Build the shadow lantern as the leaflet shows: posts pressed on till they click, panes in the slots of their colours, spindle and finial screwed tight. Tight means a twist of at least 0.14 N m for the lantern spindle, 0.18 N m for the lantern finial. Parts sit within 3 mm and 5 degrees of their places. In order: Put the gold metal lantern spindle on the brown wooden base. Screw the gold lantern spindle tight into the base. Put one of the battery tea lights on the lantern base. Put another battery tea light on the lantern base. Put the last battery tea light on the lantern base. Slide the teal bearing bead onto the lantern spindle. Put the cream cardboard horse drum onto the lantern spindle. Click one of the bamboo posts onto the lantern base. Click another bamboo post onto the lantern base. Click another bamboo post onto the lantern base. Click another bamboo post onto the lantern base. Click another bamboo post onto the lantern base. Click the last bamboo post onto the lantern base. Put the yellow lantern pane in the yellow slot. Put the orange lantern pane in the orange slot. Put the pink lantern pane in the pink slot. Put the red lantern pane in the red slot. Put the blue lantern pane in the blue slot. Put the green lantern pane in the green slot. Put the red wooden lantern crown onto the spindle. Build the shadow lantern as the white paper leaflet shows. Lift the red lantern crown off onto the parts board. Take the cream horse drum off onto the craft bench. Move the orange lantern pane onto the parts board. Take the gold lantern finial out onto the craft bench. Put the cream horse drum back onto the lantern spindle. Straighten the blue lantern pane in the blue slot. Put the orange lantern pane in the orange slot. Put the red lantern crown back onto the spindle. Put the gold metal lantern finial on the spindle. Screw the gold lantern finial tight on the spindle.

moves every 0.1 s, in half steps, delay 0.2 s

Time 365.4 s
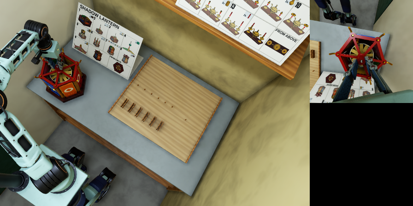C569 R409770391500600500401500513027e391681308

R503500500500498500514
R503500500500498500508
hold
hold
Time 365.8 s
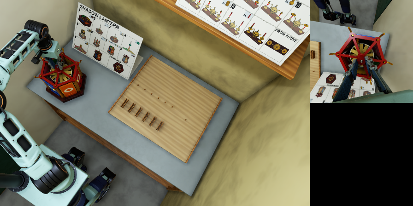C569 R409770391500600500401500513034e391681308

R497500500500496500500
R497500500500470500500
R500500500500440500500
R500500500500422500500
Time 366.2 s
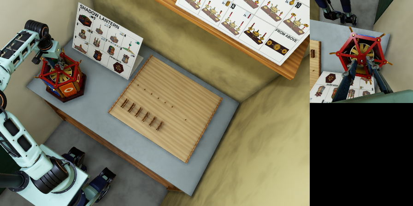C569 R409770391500600500400500503035e392681308

R500500500500410500500
R500498500501406502500
R500500500501406502500
R500500500500406500500
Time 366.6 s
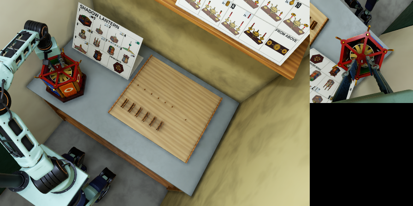C569 R409770391501600500419501442035e397678307

R498500501498408501500
R500498500498418501500e517496501
R502500499500434500500
R499500498501462502500
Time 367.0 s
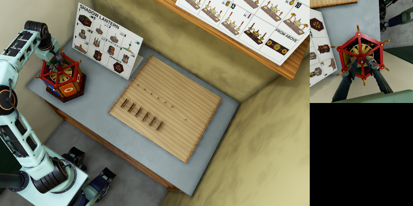C569 R409770392500600500473500404035e402676307

hold
R500500500500498500500
hold
R500500500500502500465
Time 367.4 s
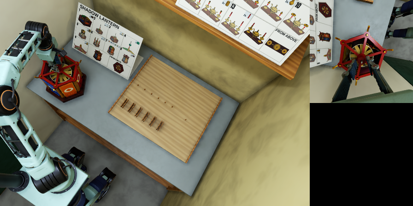C569 R409770391500600501491501400035e403675307

hold
R500500500
hold
hold
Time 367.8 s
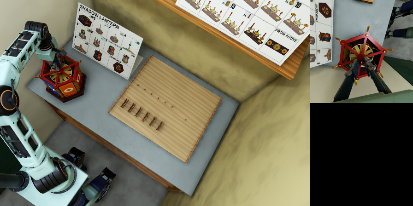C569 R409770391500600501490501401009e403675307

hold
R500500503500502500500
R498500501500522500500
R498502501500544500500
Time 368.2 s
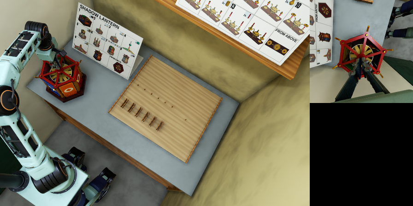C569 R409770391500600500489500401005e403675307

R498502501499552498500
R498502501499548498500
R498502501500528500500
R500502503500510500500
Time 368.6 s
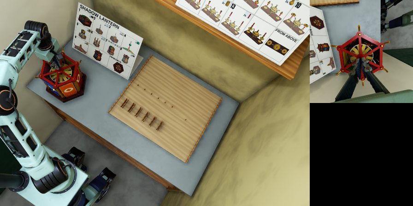C569 R409770391500600500456500410005e401676307

hold
hold
R500502503500524500500
R500502503501548502500
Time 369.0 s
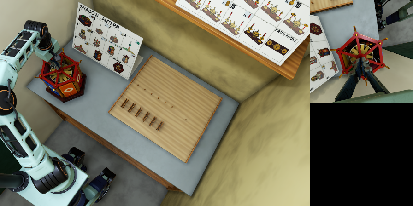C569 R409770391500600499452500412005e401677307

R498502504503552500500
R500502503502546499500
R500502503500528500500
hold
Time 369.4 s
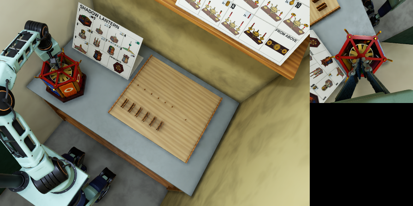C569 R409770391500600500424500435005e398677307

hold
R500502503500500500529
hold
hold
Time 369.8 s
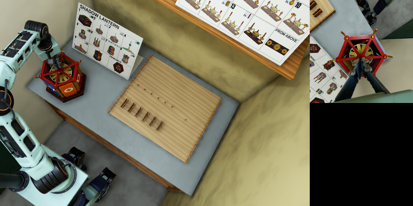C569 R409770391500600500422500438005e398678307

hold
hold
hold
R500500500500494500500
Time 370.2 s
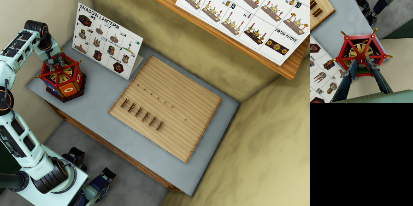C569 R409770392500600500422500438035e398678307

R500500500500462500500
R501500502500426500500
R503500500501404502500e518490500
R502500499501392502500
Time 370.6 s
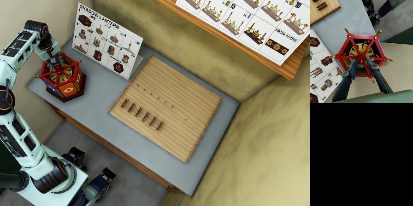C569 R409770392500600500443500418035e400677308

R500500500500388500500
R498500501500386500500
R500500500500388503500
R500500500498390501500
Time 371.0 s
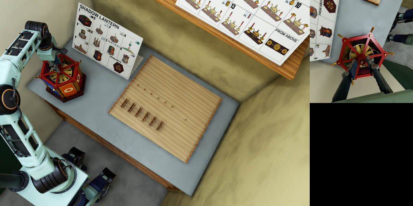C569 R409770392500600500525500403035e406675308

R500500500500386500500
R499500498501388502500
R500500500500386503500e520498502
R500500500498390501500
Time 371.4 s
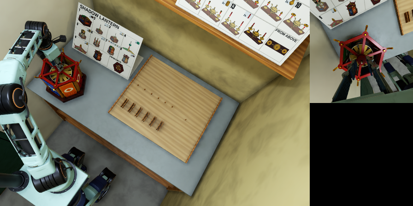C569 R409770392500600500589500455035e412673308

R498502501500406500500
R500500500500424500500
R502500499500458500500
hold
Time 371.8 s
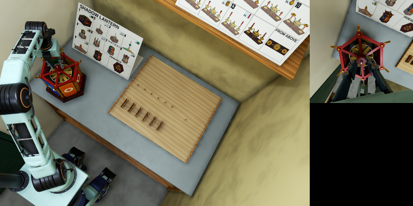C569 R409770392500600500596500526035e415673309

R500500500498498501500
hold
hold
R500500500500502500465
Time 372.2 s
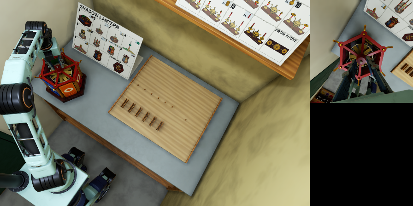C569 R409770392500600499595500532035e416673309

hold
hold
R500500500
R500500500502506499500
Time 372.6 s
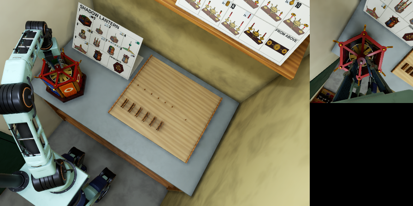C569 R409770392500600499595501532029e416673309

R500500500502536499500
R503500500502572499500
R503500500500594500500
R502500499500604500500
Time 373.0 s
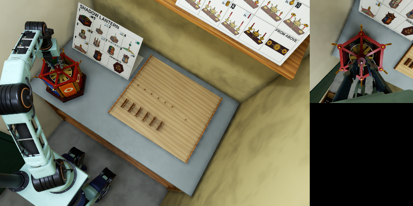C569 R409770392500600500600500504029e414673308

R502500499499610498500
R502500499500608497500e469506498
R502500499500610497500
R499500498499608498500
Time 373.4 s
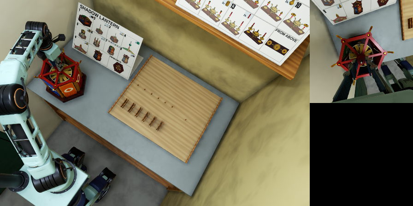C569 R409770392500600500572500431029e409674308

R500500500500590500500
R500500500502574499500
R497500500500556497500
R497500500499544498500
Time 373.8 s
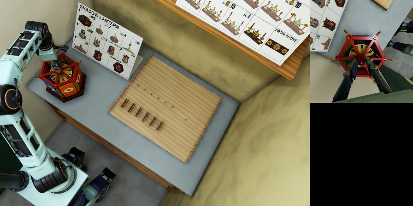C569 R409770391500600500510500401030e405675307

R500500500500526500500
hold
hold
R498498501500522500500
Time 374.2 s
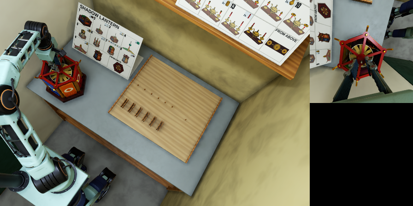C569 R409770391500600500489500401028e403676307

R498498501500546500500
R500498503500552500500
R501498502501550502500
R501500502501530502500
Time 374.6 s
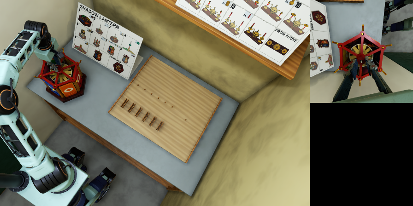C569 R408770391500600499464500407029e402676307

hold
hold
hold
R501502502500524497500
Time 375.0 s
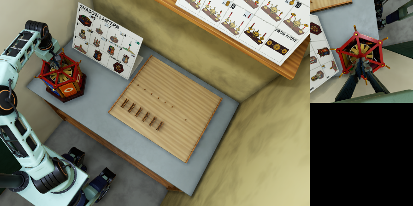C569 R408770391499600500452499412005e401676307

R501502502500548497500e479508500
R501504502500554497500
R503504503500546497500
R503504503502526499500
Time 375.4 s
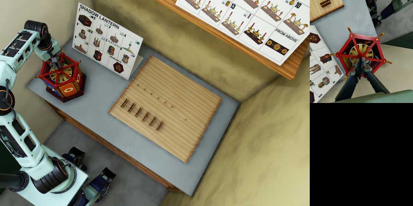C569 R409770391500600500429500429005e398678307

R503504503502508499500
hold
hold
R501502502500500500500
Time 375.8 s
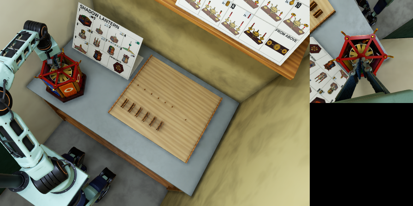C569 R408770391501600500421501439005e397678307

hold
hold
hold
R500500500500500500500
hold
hold
hold
R500500500500500500529
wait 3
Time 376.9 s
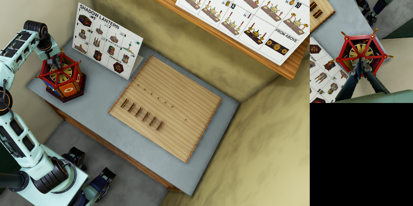C569 R408770391501600500421500439007e397678307

hold
hold
R500502500500490500500
R501502502500456500500
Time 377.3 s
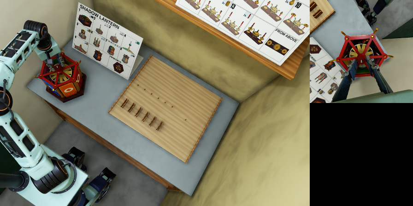C569 R408770391501600500421500439035e397678307

R504502502500422500500
R503502500500402500500
R502502499500392500500
R500500500498386501500
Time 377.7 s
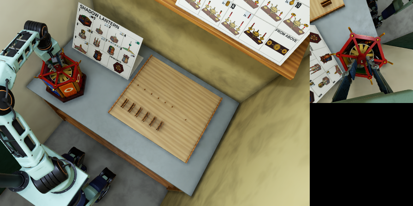C569 R409770391501600500452501412035e401676307

R500500500498388501500
R501500502500386503500
R500500500500386503500e523494502
R501500502500388500500
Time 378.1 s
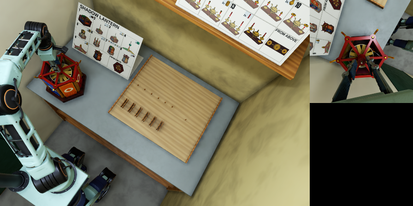C569 R409770391501600500536500407035e408674307

R500502500500388500500
R500500500498386501500
R500500500498390501500
R500500500500406500500
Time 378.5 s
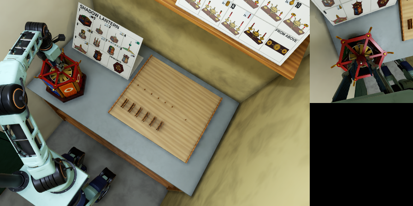C569 R409771392500600501595500468035e413673308

R500500500500428500500
R500500500500460500500
hold
hold
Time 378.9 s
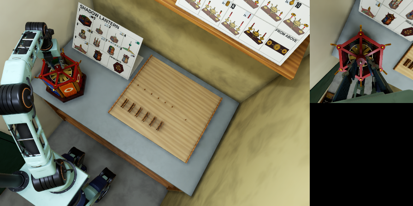C569 R409770392500600500595500530035e416673308

R500500500500500500465
hold
hold
hold
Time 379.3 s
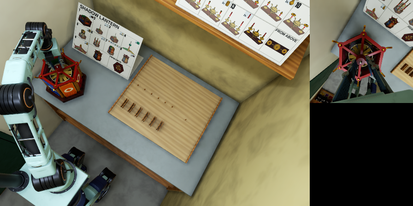C569 R409770392500600500595500532030e416673308

R503500500500510500500
R504500499500542500500
R503500497500576500500
R502500499500598500500e473502497
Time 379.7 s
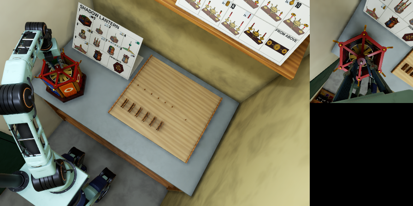C569 R409770392500600500596500526029e416673308

R502498499499606498500
R502498499499608498500
R503500500500612497500
R502500499500610497500
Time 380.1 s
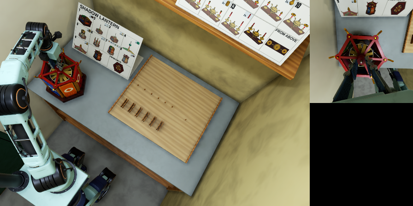C569 R409770391499600500589501455029e411673308

R499500498500606500500
R500500500500590500500
R502500499499574498500
R500498500499556498500
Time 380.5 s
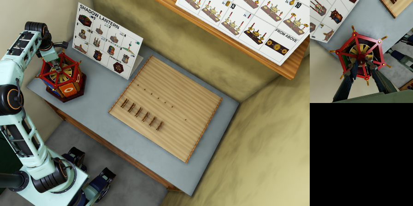C569 R409770391499600501529501404030e406674307

R498498501500542500500
R498500501500522500500
R500500500
hold
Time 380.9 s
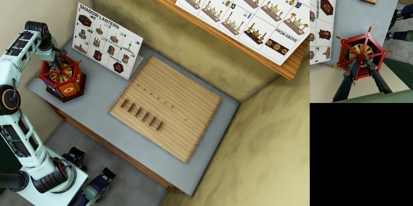C569 R409770391500600500490500400028e404675307

hold
R500498500502498499514
R500498500502498499510
hold
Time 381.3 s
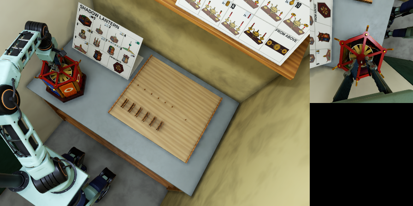C569 R409770391500600500489500401031e404675307

R500502500
R500498500
R500484500
R500470500500500500522
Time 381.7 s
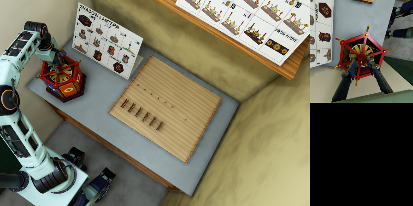C569 R409770391500600501490501400038e404675307

R500462500
R500462500
R500476500
hold
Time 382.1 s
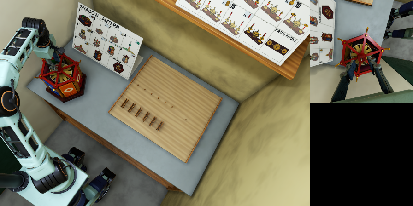C569 R409762391501600501490501400056e405673305

hold
hold
hold
hold
hold
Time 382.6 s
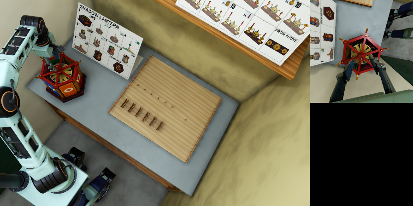C569 R409761391501600501490501401060e405673305

R498500501498478501516
R498500501498452501500e506500500
R500500500501428502500
R502498499501410502500
R502498499500402500500
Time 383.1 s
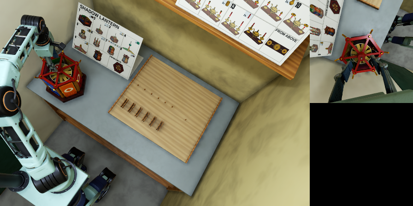C569 R408762391500600500523501403076e407673305

R500500500498400501500
R500500500498398501500
R500500500500396500500
R500500500500400500500e511500501
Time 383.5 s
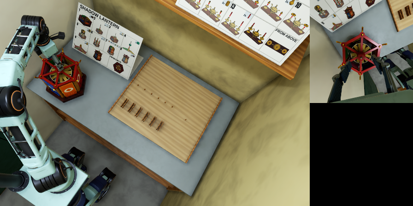C569 R409761391500600500584500446076e412672306

R500500500498400501500
R498500501498402501500
R503500500500402500500
R500500500501406502500
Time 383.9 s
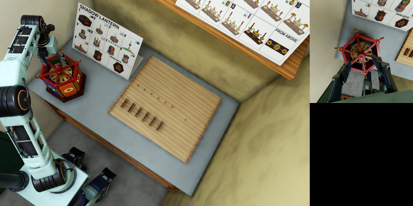C569 R409761391500600499598500520076e415672306

R500500500500412500500
R500500500500434500500
R499500498500456500500
R502500499500478500500
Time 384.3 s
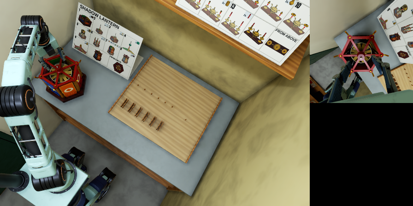C569 R409761391501600500567500574076e419671307

hold
R498500501500500500500
hold
R500500500
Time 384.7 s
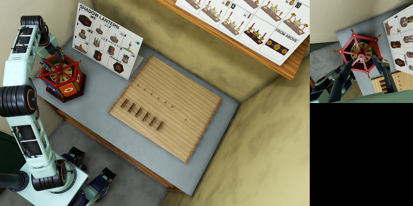C569 R409761391501600500559500581076e419671307

hold
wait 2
R499506498508516509470
R500512497516532518500
R505514496521542521500
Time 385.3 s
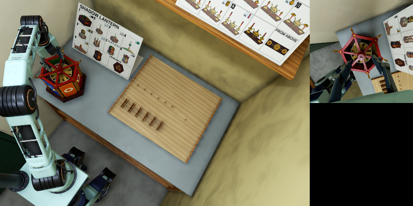C569 R408762391498600502563500578075e420670305

R503516497525548523500
R502514496524542519500
R502508496518532511500
R502504499510516505500
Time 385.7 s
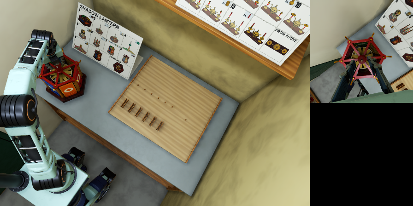C569 R409765390486596522585500553046e423664294

R500502500
hold
hold
hold
hold
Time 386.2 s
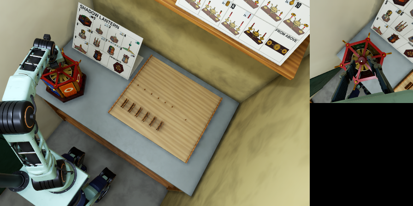C569 R409766390485595527588500547046e424663291

hold
R498520501
R497538503
R498546501
R500540500
R500526497
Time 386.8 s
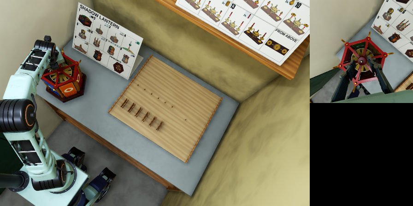C569 R409771391485595527588500547046e423664294

hold
hold
R498498501500500500460
R498500501500500500460
